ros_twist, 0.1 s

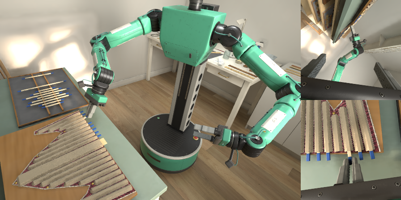R 738 -140 54, 49 -6 -87, -13 -99 0, 7. L 565 337 127, 26 -96 -8, 56 8 82, 110. Base. Camera 1116 455 628, -69 -45 -57, -59 80 8

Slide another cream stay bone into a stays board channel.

right_twist: {linear: {x: 0.031, y: 0.001, z: 0.005}, angular: {x: 0.00, y: 0.00, z: 0.00}}
right_gripper: {position: 0.000}
left_twist: {linear: {x: 0.000, y: 0.000, z: 0.000}, angular: {x: 0.00, y: 0.00, z: 0.00}}
left_gripper: {position: 0.110}
cmd_vel: {linear: {x: 0.000, y: 0.000}, angular: {z: 0.00}}
